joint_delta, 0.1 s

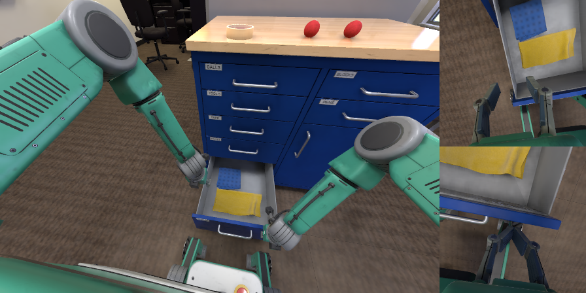R joints 84 5 25 112 -144 -43 140, 294 -158 178, 13 0 -99, 1 -100 0, 0. L joints 107 1 23 112 -124 -28 129, 425 154 300, 21 0 -98, 1 -100 0, 50. Torso joints 10. Base. Camera 121 14 896, 67 12 -74, 18 -98 0

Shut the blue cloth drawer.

R464496496456490503495500 L513518496525486495503500 B500500500
